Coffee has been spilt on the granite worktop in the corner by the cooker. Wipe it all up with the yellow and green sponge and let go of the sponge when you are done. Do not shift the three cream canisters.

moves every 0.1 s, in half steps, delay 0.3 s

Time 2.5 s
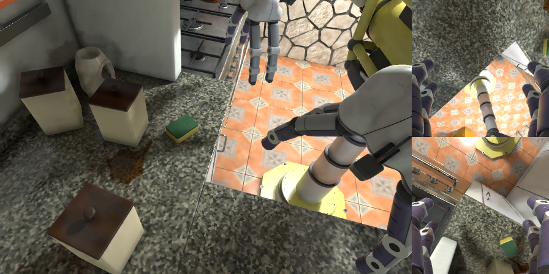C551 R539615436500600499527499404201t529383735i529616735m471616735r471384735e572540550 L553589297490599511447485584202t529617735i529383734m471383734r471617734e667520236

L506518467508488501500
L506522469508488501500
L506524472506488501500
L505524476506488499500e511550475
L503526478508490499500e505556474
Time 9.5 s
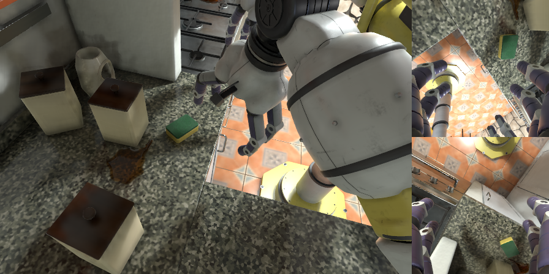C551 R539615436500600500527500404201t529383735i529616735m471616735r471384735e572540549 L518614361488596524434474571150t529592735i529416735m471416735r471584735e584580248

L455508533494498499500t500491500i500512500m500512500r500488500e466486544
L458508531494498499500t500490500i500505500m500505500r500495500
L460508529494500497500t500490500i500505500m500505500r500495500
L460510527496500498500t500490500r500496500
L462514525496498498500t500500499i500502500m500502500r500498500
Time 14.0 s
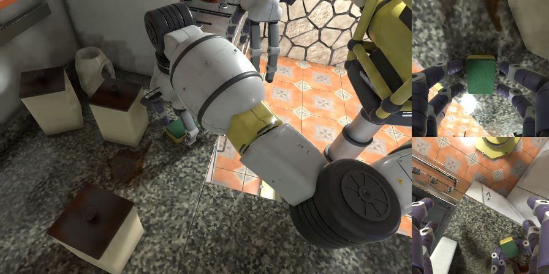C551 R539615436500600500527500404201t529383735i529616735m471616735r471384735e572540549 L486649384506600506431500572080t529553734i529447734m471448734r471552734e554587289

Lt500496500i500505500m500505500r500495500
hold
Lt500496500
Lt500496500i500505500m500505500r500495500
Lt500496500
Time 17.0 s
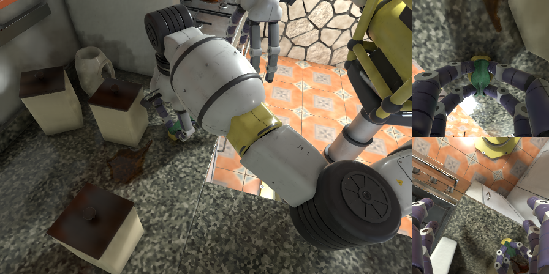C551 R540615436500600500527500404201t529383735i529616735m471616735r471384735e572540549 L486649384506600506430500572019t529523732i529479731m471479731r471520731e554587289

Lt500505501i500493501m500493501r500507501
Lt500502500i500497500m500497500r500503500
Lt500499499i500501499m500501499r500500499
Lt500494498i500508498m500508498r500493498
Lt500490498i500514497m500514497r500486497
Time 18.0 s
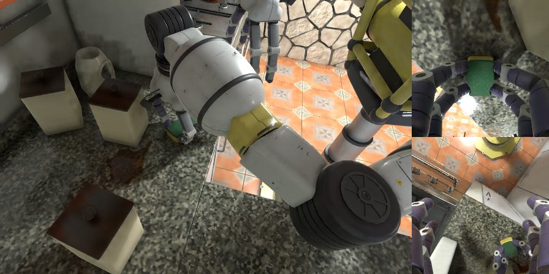C551 R539615436500600500527500404201t529383735i529616735m471616735r471384735e572540549 L486649384506600506431500572042t529534734i529467734m471467733r471534733e554587289

Lt500498500i500502500m500501500r500499500
Lt500498500i500502500m500501500r500498500
Lt500498500i500502500m500501500r500498500
Lt500498500i500502500m500502500r500498500
Lm500502500r500498500
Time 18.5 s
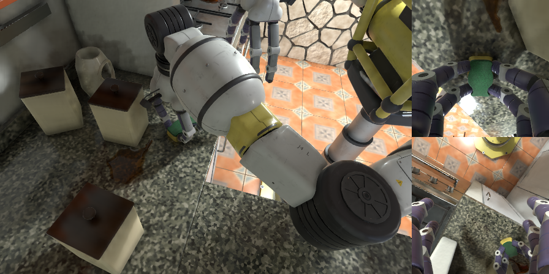C551 R539615436500600500527500404201t529383735i529616735m471616735r471384735e572540549 L486649384506600506430500572037t529532734i529469734m471470733r471531733e554587289

Lt500498499i500503499
L500500500500498500500t500498499i500502499m500502499r500498499
L500498498t500501499i500500499m500500499r500500499
L503494494500496500500t500503499i500497499m500497499r500503499
L504490488500492500500t500503500i500497500m500497500r500503500
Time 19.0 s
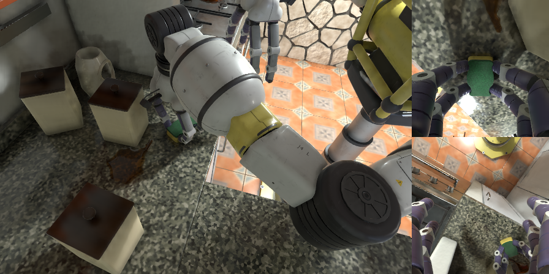C551 R539615436500600500527500404201t529383735i529616735m471616735r471384735e572540549 L485649384506600506431500572043t529534735i529466735m471466735r471534735e554587289

L503486480500490500500i500498500
L502484470500488500500
L500484456500488498500t500499499i500501499
L499482441500486498500i500502499m500502499r500499499e521486458
L495486429500484500500i500503499r500498499
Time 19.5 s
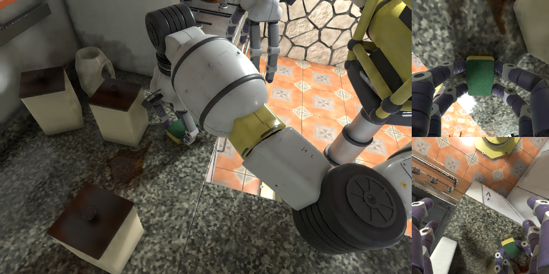C551 R539615436500600500527500404201t529383735i529616735m471616735r471384735e572540549 L486647381505600506427500568054t529540735i529460735m471460735r471540735e555586287

L490490420500482500500t500498499
L485496415500480498500t500497499i500505499m500505499r500495499
L479500415500480498500t500494499i500509498m500509498r500491498
L475504424498482500500t500491498i500513497m500514497r500487497
L470506432498482500500i500512497r500487497
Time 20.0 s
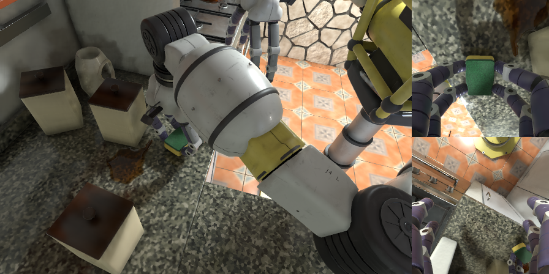C551 R540615436500600500527500404201t529383735i529616735m471616735r471384735e572540550 L485644366504600507418499557055t529540734i529459735m471460735r471540735e561584276

L467510439498480500500i500508498m500509498r500491498
L464514449498480500500t500496499i500505499m500505499r500495499
L466514463498482502500t500498500i500503500m500502500r500498500
L467514478498484502500t500499500i500501500m500501500r500499500
L470514486498486502500t500499500i500501500m500501500r500499500
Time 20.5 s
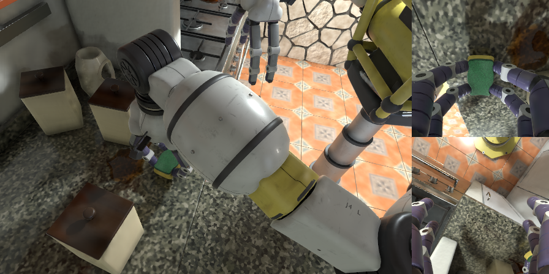C551 R539615436500600500527500404201t529383735i529616735m471616735r471384735e572540549 L479645346504600508409500542044t529535733i529466733m471467734r471533733e566586268

L471514492498486502500m500501500r500499500
L478510497498488504500t500499500i500502500
L482508500498490504500i500502500r500498500
L488506500498492502500m500502500
L492506501i500502499m500502499r500498499
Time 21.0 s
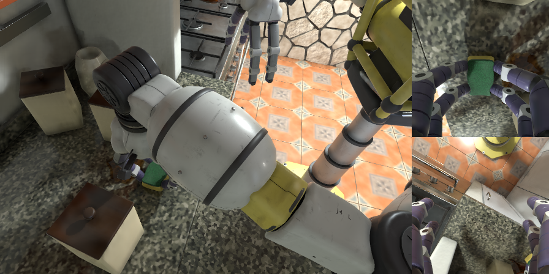C551 R539615436500600500527500404201t529383735i529616735m471616735r471384735e572540549 L470648339504600509404501528048t529537734i529463735m471464735r471536735e565587269

L496504499500498502500
L498502500
hold
hold
L498502500r500498500
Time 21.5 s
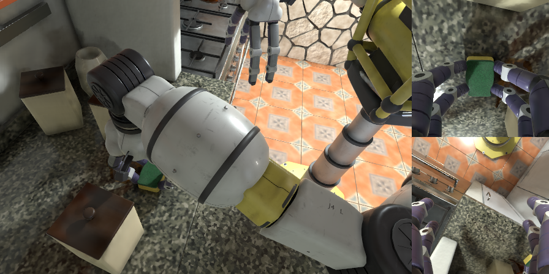C551 R539615436500600500527500404201t529383735i529616735m471616735r471384735e572540549 L467650339502600508402501522051t529537735i529461735m471462735r471537735e564587271

L490502501
L479502503t500499500
L475502505
L473500503
L474500501
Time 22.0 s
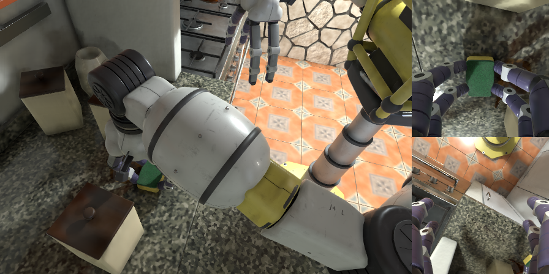C551 R540615436500600500527500404201t529383735i529616735m471616735r471384735e572540549 L466650339502600508402500522051t529537735i529461735m471462735r471538735e564587271

L473500503
L475502503
L475500503
L477502503
L477502503
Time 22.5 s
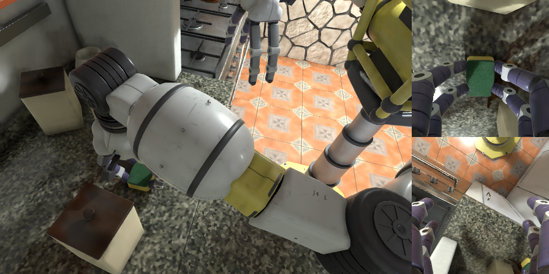C551 R539615436500600500527500404201t529383735i529616735m471616735r471384735e572540549 L460650340503600508402501522051t529538735i529461735m471462735r471538735e560587278

L477502503
L477502503
L477502503
L477502503
L477502503
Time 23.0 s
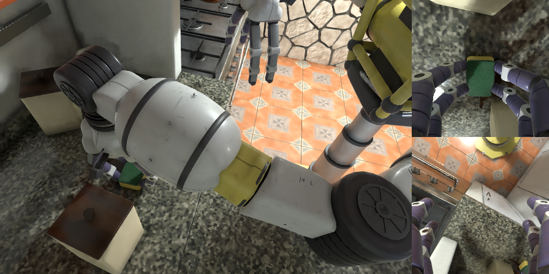C551 R540615436500600500527500404201t529383735i529616735m471616735r471384735e572540549 L454650341503600508402501522051t529538735i529461735m471462735r471538735e557586284

L479502503
L479502505
L479502503
L479502503
L479502503
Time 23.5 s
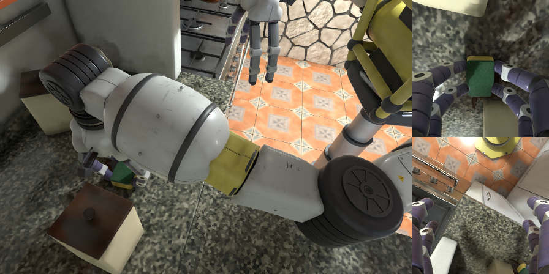C551 R539615436500600500527500404201t529383735i529616735m471616735r471384735e572540549 L448650341503600508402501522051t529538735i529461735m471462735r471538735e554585290

L479502503
L479502505
L481502506
L481502506
L481502506
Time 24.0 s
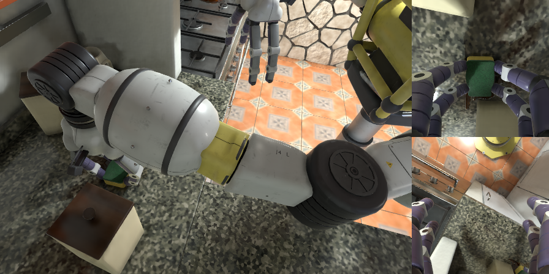C551 R540615436500600500527500404201t529383735i529616735m471616735r471384735e572540549 L443650342503600508402501522051t529538735i529461735m471462735r471538735e551584297

L483502506
L481500506
L481500504
L483500504
L485502504
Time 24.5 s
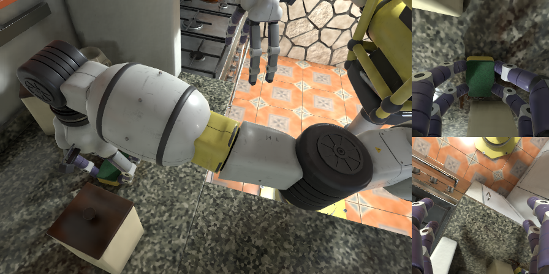C551 R540615436500600500527500404201t529383735i529616735m471616735r471384735e572540549 L438650343503600508402501522051t529538735i529461735m471462735r471538735e549584305

L490500503
hold
hold
L500502500
L500502502
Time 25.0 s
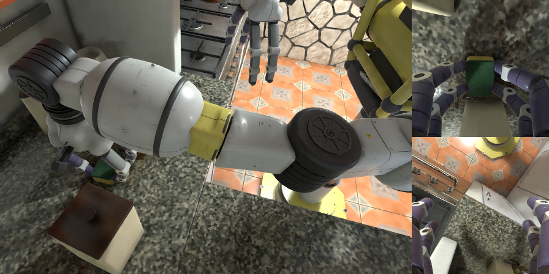C551 R540615436500600500527500404201t529383735i529616735m471616735r471384735e572540549 L435650344502600508402501522051t529538735i529461735m471462735r471538735e547583313

L497502510
L494500517
L495500522
L497500520
L498500518
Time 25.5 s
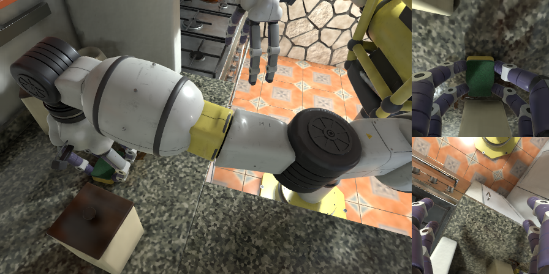C551 R540615436500600500527500404201t529383735i529616735m471616735r471384735e572540549 L435650345502600508402500522051t529538735i529461735m471462735r471538735e547583313

L497500520
L500502518
L502502514
L506502513
L506502513
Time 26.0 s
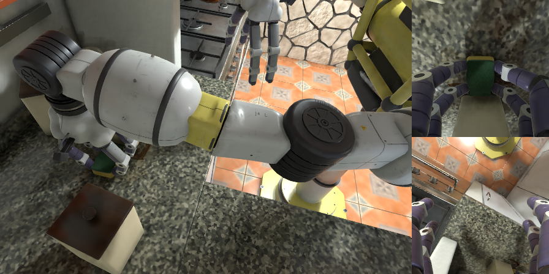C551 R539615436500600500527500404201t529383735i529616735m471616735r471384735e572540549 L434649350502600508402500522051t529538735i529461735m471462735r471538735e546582318

L509502511
L509502509
L512502504
L514502502m500503500
L516502498
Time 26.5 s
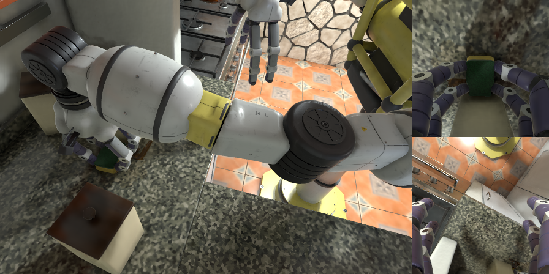C551 R539615436500600500527500404201t529383735i529616735m471616735r471384735e572540549 L435650354501600507402500522051t529538735i529461735m471462735r471538735e547583316

L519500496
L519500494
L519502494
L517502496
L517502496
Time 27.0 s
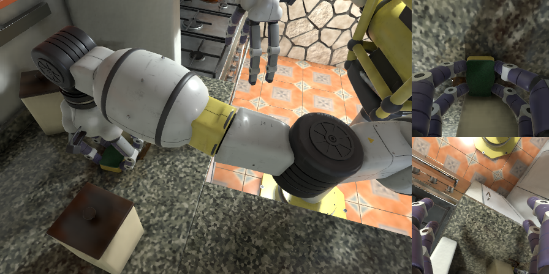C551 R539615436500600500527500404201t529383735i529616735m471616735r471384735e572540550 L438650354501600507402499522051t529538735i529461735m471462735r471539735e548583309

L517502496
L517500496
L517500494
L517502496
L519502496500494498500
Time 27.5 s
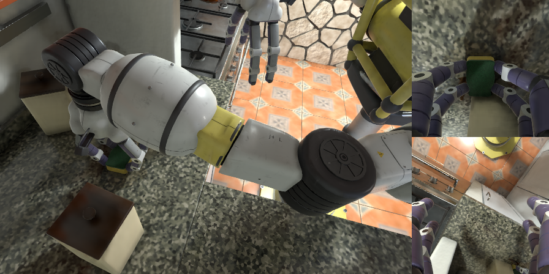C551 R539615436500600500527500404201t529383735i529616735m471616735r471384735e572540550 L443650353501600507402499522051t529538735i529461735m471462735r471539735e550584302

L519502496500490498500
L517502496500486498500
L514502498500484498500
L514502498502484498500
L514500500502482498500
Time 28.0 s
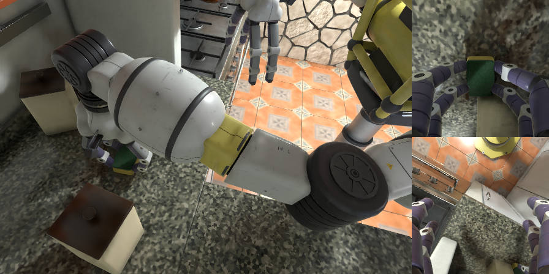C551 R539615436500600500527500404201t529383735i529616735m471616735r471384735e572540550 L448650352501600507402499518051t529538735i529461735m471462735r471539735e552585295

L514500500500480498500
L514502500500480498500
L514502500500478498500
L514502502500478498500
L512502504500478498500
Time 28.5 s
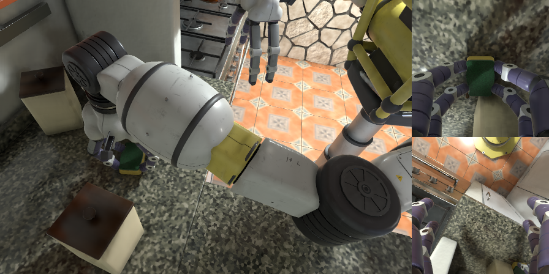C551 R540615436500600500527500404201t529383735i529616735m471616735r471384735e572540549 L451649352499600508400499501051t529538735i529461735m471462735r471539735e554586290

L512502504502476498500
L514502504502476498500e506494487
L514502504500474498500e508494487
L513500506500474500500
L513500506500474500500
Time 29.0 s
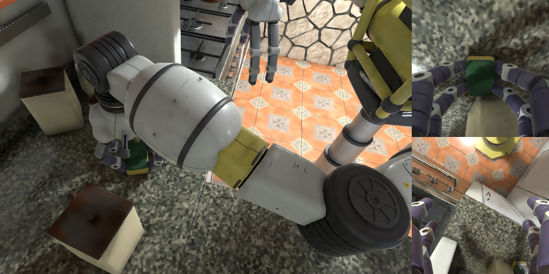C551 R539615436500600500527500404201t529383735i529616735m471616735r471384735e572540549 L454650352498600507402499480051t529538735i529461735m471462735r471539735e556586286

L515502506500474498500
L513502508502474498500
L511502509502474498500
L511502507500472498500
L513502510500472498500
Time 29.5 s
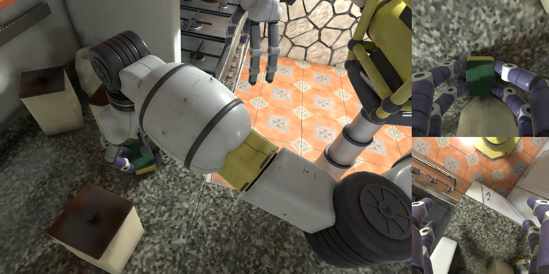C551 R540615436500600500527500404201t529383735i529616735m471616735r471384735e572540549 L458650353496600506410499457051t529539735i529461735m471462735r471539735e558585282

L511502511500474498500
L511500509500476498500
L509500511500476498500
L509502511500476500500
L507502511502474500500
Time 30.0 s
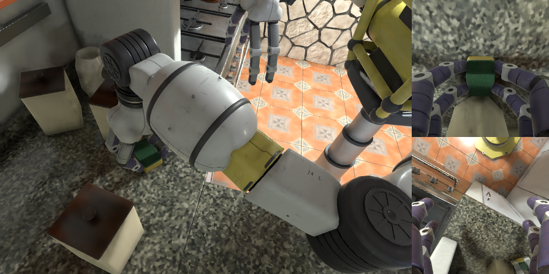C551 R539615436500600500527500404201t529383735i529616735m471616735r471384735e572540549 L461650356494600506424499435051t529539735i529461735m471462735r471539735e558585281

L507502511502476500500
L507502511500478498500
L506502513500478498500
L506500515500480498500
L506500515500480500500
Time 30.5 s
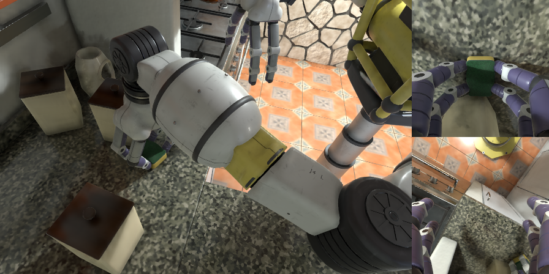C551 R539615436500600500527500404201t529383735i529616735m471616735r471384735e572540549 L463650358493600505441499419051t529539735i529461735m471462735r471539735e559585280

L506500515500482500500
L506500515502484500500
L504502515502486498500
L504502515500486498500
L504502517500488498500
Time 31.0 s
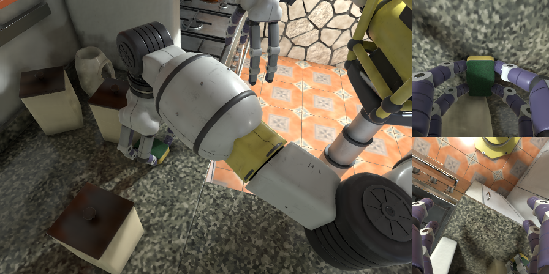C551 R539615436500600500527500404201t529383735i529616735m471616735r471384735e572540549 L464650362492600503458499409051t529539735i529461735m471462735r471539735e558585282

L504502515500492500500
L504502513
L506502515
L508502517
L510502519
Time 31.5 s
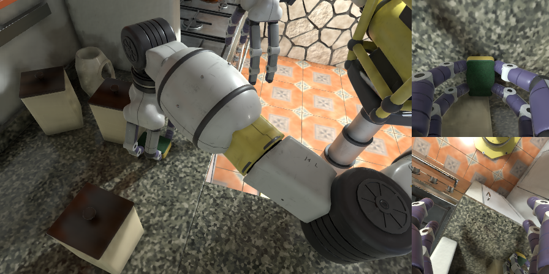C551 R539615436500600500527500404201t529383735i529616735m471616735r471384735e572540549 L466650366492600502469500405051t529539735i529461735m471462735r471539735e557585284

L512500518
L510500517
L508500515
L508502513
L509502511
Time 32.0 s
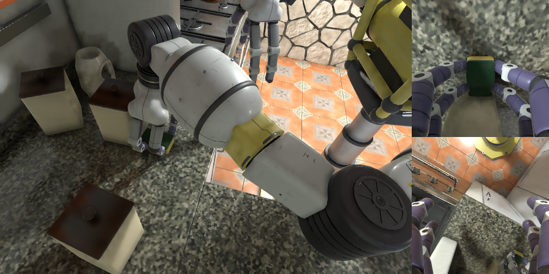C551 R539615436500600500527500404201t529383735i529616735m471616735r471384735e572540549 L468650370492600502469500405051t529539735i529461735m471462735r471539735e556585285

hold
hold
hold
L502502500500502498500
L506502499500504500500
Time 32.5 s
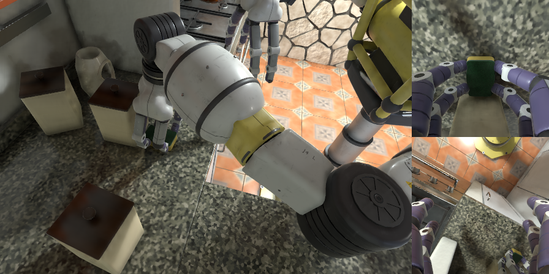C551 R540615436500600500527500404201t529383735i529616735m471616735r471384735e572540549 L470650373492600502469500405051t529539735i529461735m471462735r471539735e556585286

L510502497500504500500
L513500496500504500500
L517500496500508498500
L519500496500514498500
L523498497500520500500
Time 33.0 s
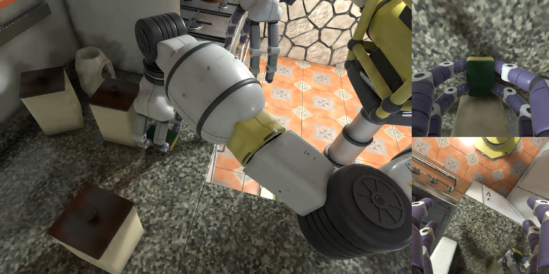C551 R539615436500600500527500404201t529383735i529616735m471616735r471384735e572540549 L471650373492600502467500406051t529538735i529461735m471462735r471539735e556585285

L525498495500524500500
L527496495500530498500
L525494497500532498500
L524492499500534498500
L522492499500534498500
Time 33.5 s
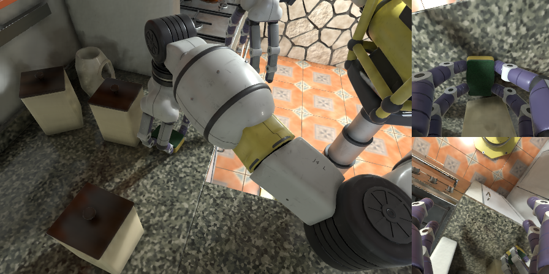C551 R539615436500600500527500404201t529383735i529616735m471616735r471384735e572540549 L476649372492600503453499411051t529538735i529461735m471462735r471539735e558585281

L522492501500534498500e505494491
L520492503500534498500e505490493
L518490504500534498500e502494496
L516490504500534498500
L513490506500534498500
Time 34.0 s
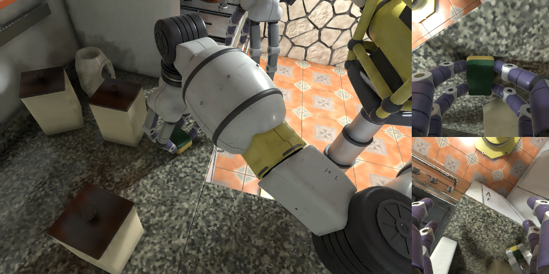C551 R539615436500600500527500404201t529383735i529616735m471616735r471384735e572540550 L482647372494600506428499430051t529538735i529461735m471462735r471539735e560585277

L513490508500534500500
L513492510500534500500
L509494511500532500500
L506496513500534498500
L504498513500534498500
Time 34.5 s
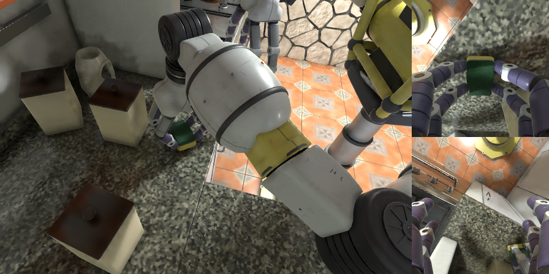C551 R539615436500600500527500404201t529383735i529616735m471616735r471384735e572540549 L487645373496600507410500457051t529538735i529461735m471462735r471539735e561584276

L502500512500534500500
L502502514500534500500
L500502514500532500500
L500504514500534500500
L498506512500534500500
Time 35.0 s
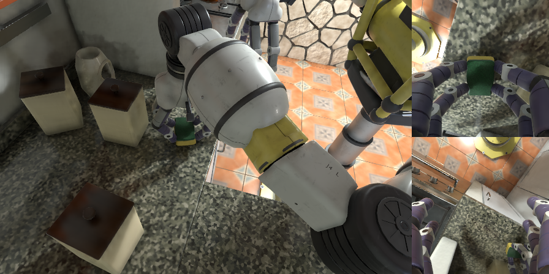C551 R539615436500600500527500404201t529383735i529616735m471616735r471384735e572540549 L488644377499600508401500487051t529538735i529461735m471462735r471539735e560585278

L498508512500534500500
L496510512500534502500
L497510510500534502500
L497508506500534502500
L497508506500534500500
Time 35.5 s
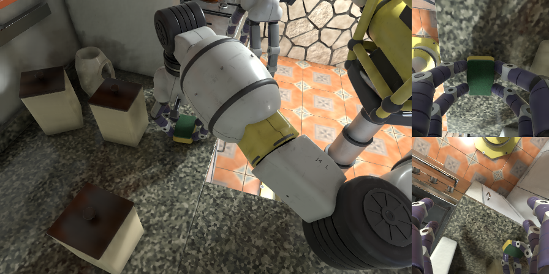C551 R539615436500600500527500404201t529383735i529616735m471616735r471384735e572540549 L488645380502600508402501519051t529538735i529461735m471462735r471539735e558586282

L497510506500534500500
L499510506500532500500
L499508504500530502500
L499506504500526502500
L498506502500522500500
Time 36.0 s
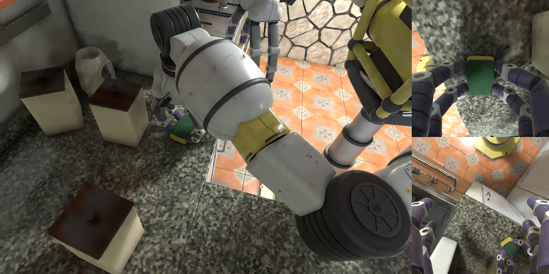C551 R539615436500600500527500404201t529383735i529616735m471616735r471384735e572540549 L488648382505600507413500549051t529538735i529461735m471462735r471539735e556588285

L498506502500518500500
L498504500500514500500
L500502500500508500500
L500502500500504500500
hold
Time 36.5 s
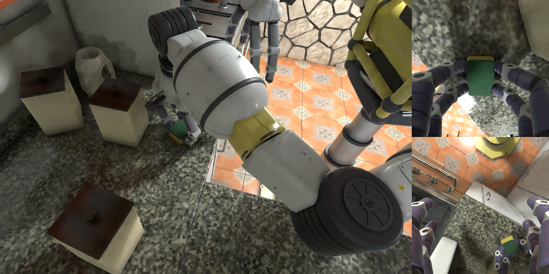C551 R539615436500600500527500404201t529383735i529616735m471616735r471384735e572540549 L487649383506600506427500568051t529538735i529461735m471462735r471539735e555589287

hold
L502500498
L502496496500496500500
L501490490500494500500
L500486482500490500500
